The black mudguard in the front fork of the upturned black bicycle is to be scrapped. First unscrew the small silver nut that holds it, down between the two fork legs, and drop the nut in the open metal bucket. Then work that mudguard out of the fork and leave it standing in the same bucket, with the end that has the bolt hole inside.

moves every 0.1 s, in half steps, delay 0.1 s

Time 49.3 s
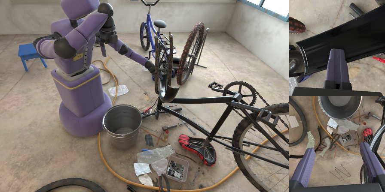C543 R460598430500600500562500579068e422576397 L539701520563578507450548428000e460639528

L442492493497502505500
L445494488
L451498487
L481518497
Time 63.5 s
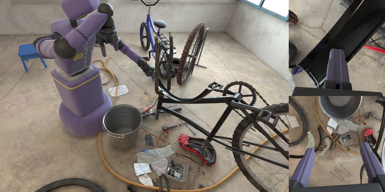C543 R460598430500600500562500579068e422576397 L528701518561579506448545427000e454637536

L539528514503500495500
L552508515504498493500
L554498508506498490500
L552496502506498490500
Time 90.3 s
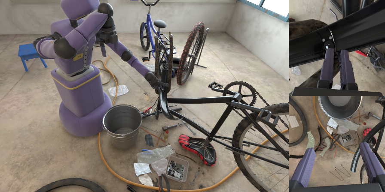C543 R460598430500600500562500579068e422576397 L535699480551582526447554434009e471640502

L450506462513534501500
L451510464513534501500
L453512465513534501500
L454516467513534501500
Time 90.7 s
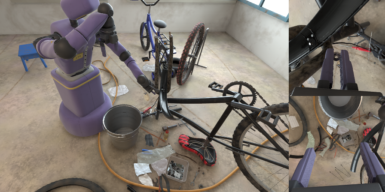C543 R460599430500600500562500579068e422576397 L524700470557580520431560458009e467643505

L454518467513534501500
L453518465513534501500
L454520467513534501500
L454522469513534501500
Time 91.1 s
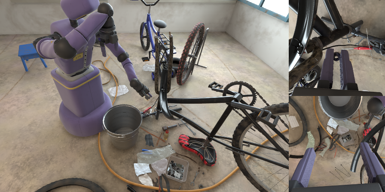C543 R460599430500600500562500579068e422576397 L515704463561578513424562480009e464645504

L454520467513534501500
L454520467513532501500
L454522467513532501500
L454522469513534501500
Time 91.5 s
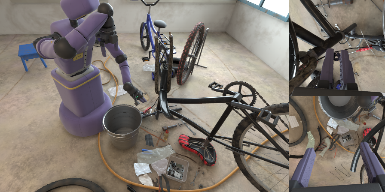C543 R460599430500600500562500579068e422576397 L504710455563578504422562509009e460647501

L454522469513534501500
L454522469513534501500
L454522467513534501500
L454522467513532501500
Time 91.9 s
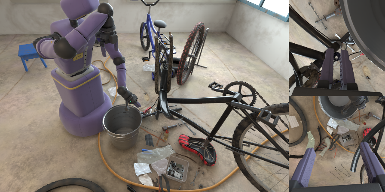C543 R460599430500600500562500579068e422576397 L494716448562578496428559536009e457649497

L454522469513532501500
L454522469513534501500
L454522469511534501500
L454522469511534503500
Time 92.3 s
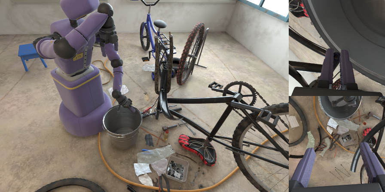C543 R460599430500600500562500579068e422576397 L484721441560579488440555558009e453650491

L452522470513534503500
L452522470513532501500
L457522472513530501500
L472512483506520500500
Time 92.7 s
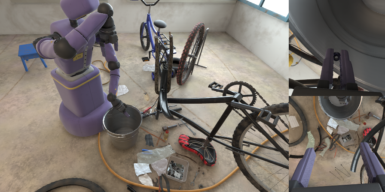C543 R460599430500600500562500579068e422576397 L476726434555581482454548574009e450651486

hold
hold
hold
hold
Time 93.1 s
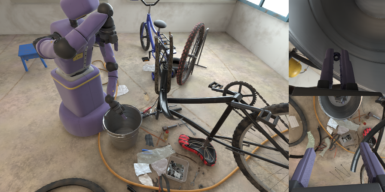C543 R460599430500600500562500579068e422576397 L472728432553582479461546580009e448651483

hold
L502498501
hold
L501498502
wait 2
L501496502502500499516
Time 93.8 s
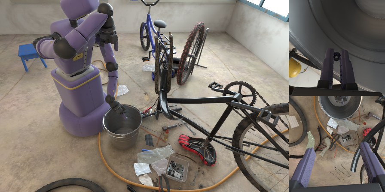C543 R460599430500600500562500579068e422576397 L473728432554582479461546580009e448651483

hold
hold
L498498501
hold
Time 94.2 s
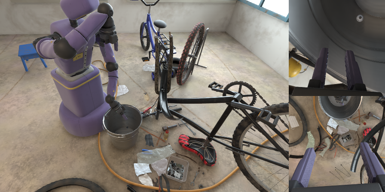C543 R460599430500600500562500579068e422576397 L473728432554582480461545580025e448651483

hold
hold
hold
hold
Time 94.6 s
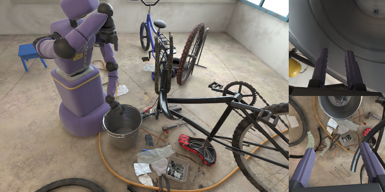C543 R460599430500600500562500579068e422576397 L473728432554582480461545580025e448651483

L514488505507512496500
L529480509516524491500
L534480509520528490500e535488507
L533480508520528488500e534486503
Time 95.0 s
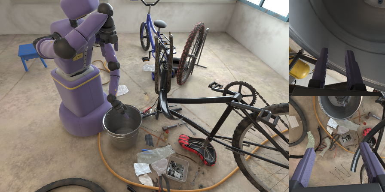C543 R460599430500600500562500579068e422576397 L477726433554582480472540587025e451650485

L534480509520528488500
L534480509520528490500
L534478509520528490500
L531480508518526489500
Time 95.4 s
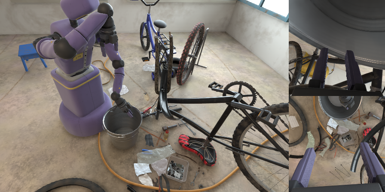C543 R460599430500600500562500579068e422576397 L484722435556580480495527596025e458647487

L520488505511516493500
hold
L498496501
hold
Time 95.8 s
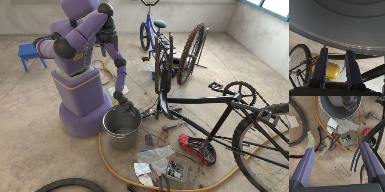C543 R460599430500600500562500579068e422576397 L488720436557579480505521598025e462646488

hold
R478504471495502497500e472496474 L514490505507512496500
R459510441492506494500e439486450 L529482507516524491500
R452512430492506492500e426486448 L533478508520528488500
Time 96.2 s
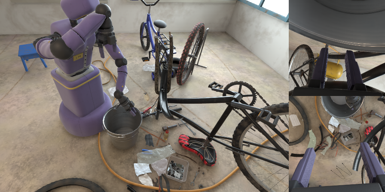C543 R457599426502600498563501578068e420575395 L490719436558579480512517598025e463645488

R450512431492506492500e421490453 L533478508520528490500
R450512433492506492500e419490462 L533480508520528490500
R452510432492506492500e419492470 L533480508520528488500
R452510430492506494500e420502474 L534478509520530488500
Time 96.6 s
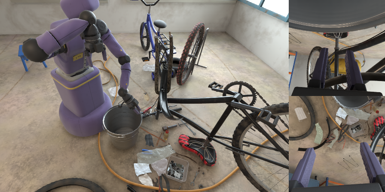C543 R447603410508599492566501575068e402572384 L498715438559578479533500594025e468641490

R452512430492508494500e423516475 L534478509520528490500
R452512432490508492500 L533480508518528491500
R452510432490506492500 L533480508518528489500
R452510432492506492500 L534478509520528488500
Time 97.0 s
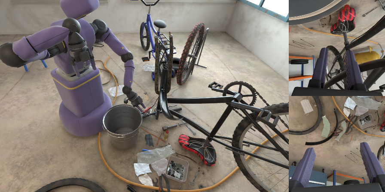C543 R437605395514598485570501571068e384575379 L505710439561576477553483583025e473637491

R450512431492506492500 L533478508520528490500
R450512431490506492500 L533480508518528491500
R452510432490508494500 L531480508518528491500
R452510432490508494500 L534480509520528488500
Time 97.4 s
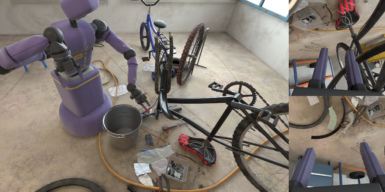C543 R426608379519596479573501568068e368582378 L513706441561575475567467566025e478632493

R452510432490506492500 L533480508520528488500
R452510430490506492500 L533478508520528490500
R452510430490508492500 L534478509518528491500
R452512430490508492500 L534480509518528489500
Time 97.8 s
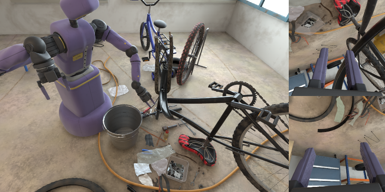C543 R416611364524593472576500565068e355589381 L520702442561574474576453544025e481627493

R452510432490506492500 L532480510520528488500
R452510432490506492500 L531480508520528490500
R455510435490508494500 L531480508518526491500
R471504460 L518486505
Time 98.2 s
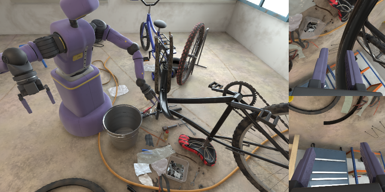C543 R407614349528589465579500561068e346593385 L528698444561574471579442520025e484623493

R488500487498502499500 L505494503501504498500
hold
L499500502500500500500
R501496502498500501500
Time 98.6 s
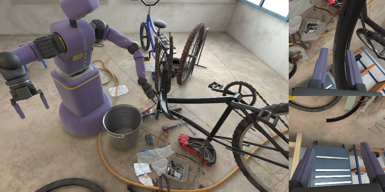C543 R404615345528589463580500560068e344594387 L530697444561573471579440514025e484621493

hold
L498500501500500500503
L508508498
L517520493500500500497
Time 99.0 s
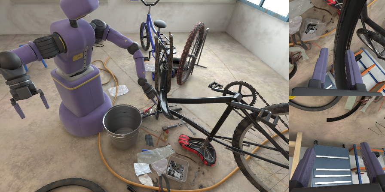C543 R404614345528588462580500560068e344594387 L531698444561573471579440514026e484622492

L519522493
L515522496500500500497
L514524498502498501497
L513516494500500500500
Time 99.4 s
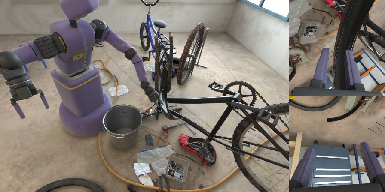C543 R404614345528588462580500560068e344594387 L535705442561574472579441514025e478629483

L506500492
L498494499498500499497
hold
hold
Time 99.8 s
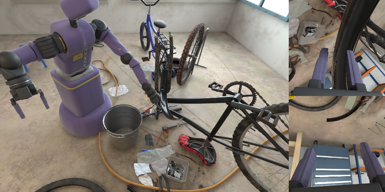C543 R404614345528588462580500560068e344594387 L537705441561574471579440515022e474631479

L495494504500500500497
hold
hold
L495496504499500498497
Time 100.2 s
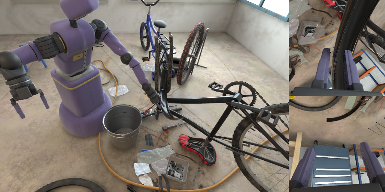C543 R404614345528588462580500560068e344594387 L537705441561574471579440515019e474631479

hold
L493496506500500500497
hold
L495494505500500500497
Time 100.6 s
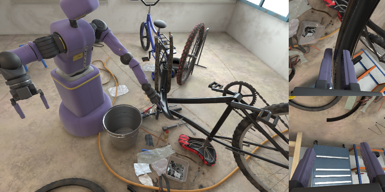C543 R404614345528588462580500560068e344594387 L536705441562573471579440515013e474632479

hold
L495494504500500500497
hold
L495494504498500501497
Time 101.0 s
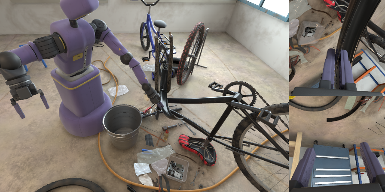C543 R404614345528588462580500560068e344594387 L537705441561573471579440514006e474632479

hold
hold
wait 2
L499482504501492502500
L504472505501484504500
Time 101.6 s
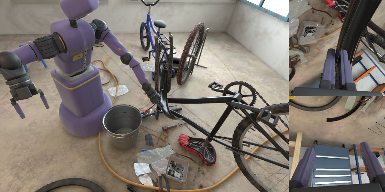C543 R404614345528588462580500560068e344594387 L537705441561574471579441515006e475630479

L505466509500482506500
L503466510500482508508
L501466512500482508500
L501468512500482508508
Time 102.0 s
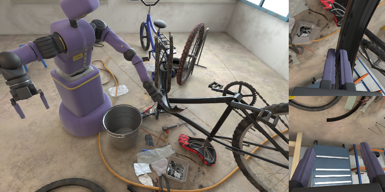C543 R404614345528588462580500560068e344594387 L538699442560577480579445526005e481623481

L503468512500482508500
L503470512500484508508
R499498502 L498482509
L497492505501498502497
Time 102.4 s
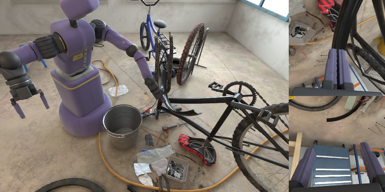C543 R404614345528588462580500560068e344594387 L540693443557581487579450535001e483619483

hold
hold
hold
hold
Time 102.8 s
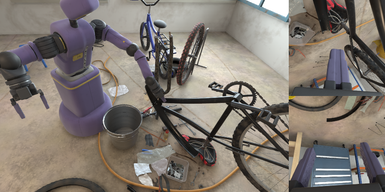C543 R404614345528588462580500560068e344594387 L540693444557581487579450535000e483619482

hold
hold
L493496504
hold
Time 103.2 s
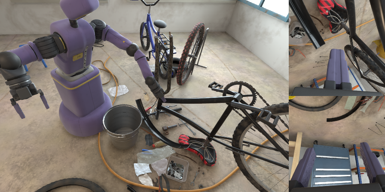C543 R404614345528588462580500560068e344594387 L540693444557581487579450535000e483619482

L495496505
hold
hold
hold
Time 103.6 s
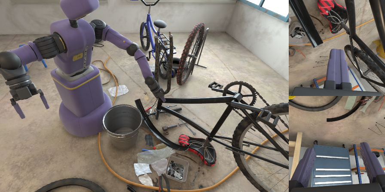C543 R404614345528588462580500560068e344594387 L539693444557581487579450535000e484618483

hold
hold
hold
hold
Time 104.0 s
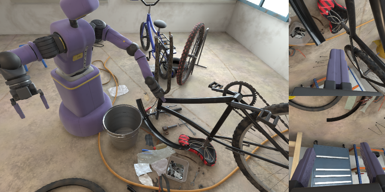C543 R404614345528588462580500560068e344594387 L539693444557581487579450535000e484618483

hold
hold
hold
hold
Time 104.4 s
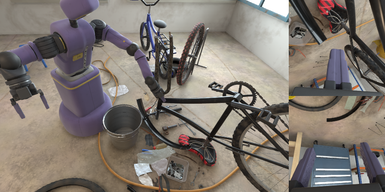C543 R404614345528588462580500560068e344594387 L539693444557581487579450535000e484618483

hold
hold
hold
hold
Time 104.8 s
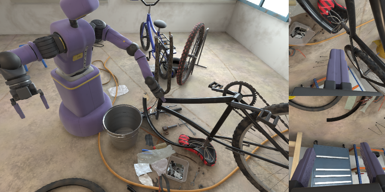C543 R404614345528588462580500560068e344594387 L539693444557581487579450535000e484618483

hold
hold
hold
L489496507491486498514
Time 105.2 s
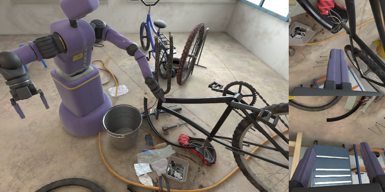C543 R404614345528588462580500560068e344594387 L539693444557581487579450535000e484618483

L482494511483472498508
L481492514479468499500
L480494512479468499496
L480496512482466501500
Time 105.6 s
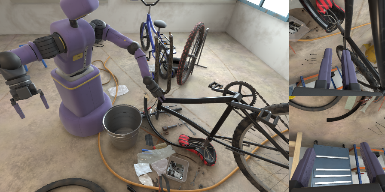C543 R404614345528588462580500560068e344594387 L537692445560579489571454553013e485617486

L481496514482466501506
L481494514481468499500
L483494513481468499503
L482496511481468499500
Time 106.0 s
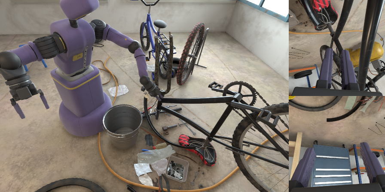C543 R404614345528588462580500560068e344594387 L533691447562578493555463575012e485618490

L482496511481468499503e500502500
L482494511482468501500e500502500
L482494511482468501503
L480496512481468499500
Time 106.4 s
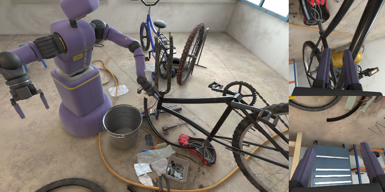C543 R404614345528588462580500560068e344594387 L529690449564577497534475591018e486618492

L481496514481468499504
L483496513482468501500
L482496511482468501503
L482496511481468499500
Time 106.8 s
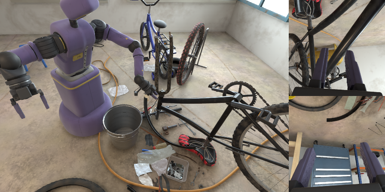C543 R404614345528588462580500560068e344594387 L525690452564577503507490599028e485619495

L480496512481468499503
L480496512481468499500
L482496511481468499503
L482496511482468501500
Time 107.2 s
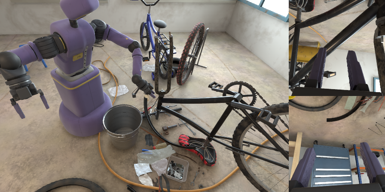C543 R404614345528588462580500560068e344594387 L521689454564577507486503599031e485621497

L482496511482468501503
L483496513481468499500
L482496511481468499503
L480496512482468501500
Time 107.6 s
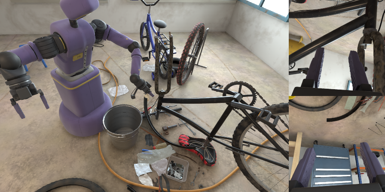C543 R404614345528588462580500560068e344594387 L517688456562578511460519589040e484623499

L480496512482468501503e498502501
L482496511481468499500
L482496511483468498503
L480496512482468501500
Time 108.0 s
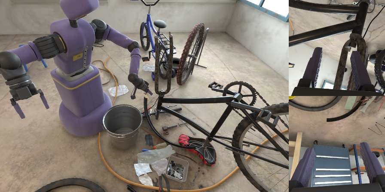C543 R404614345528588462580500560068e344594387 L514688458559579514442530576043e484623500

L482496509482470501500
L489498505489482499500
hold
hold
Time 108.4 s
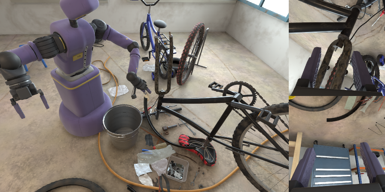C543 R404614345528588462580500560068e344594387 L510687459556581517428538558046e483624502

hold
L499498502
L500500506494496500510
L499504513481488497500
L499504519472482495500
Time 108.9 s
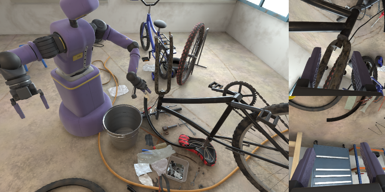C543 R404614345528588462580500560068e344594387 L510688460557581515427541555046e483624503

L499504519470480496500
L499506519470482496500
L499504519469482494500
L499504519469480494500
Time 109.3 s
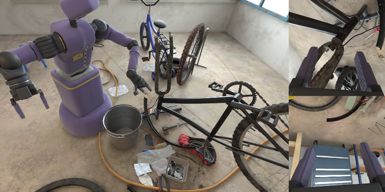C543 R404614345528588462580500560068e344594387 L510689465559581504422555530056e481624513

L501504518469480494500
L501504518471482493500
L499504519472482495500
L499504519470482496500
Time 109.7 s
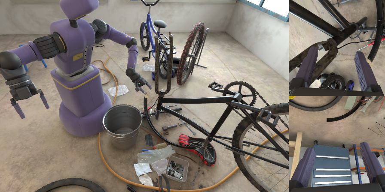C543 R404614345528588462580500560068e344594387 L510690468562578496422562508056e479625518

L501504518469482494500
L501504520469480494500
L501506520470480496500
L503506520470482496500
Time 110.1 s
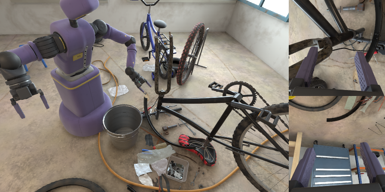C543 R404614345528588462580500560068e344594387 L510691472567573487426564479056e476625525

L503506520471482493500
L503504520471480493500e492502510
L501506518469480494500
L503506520469482494500
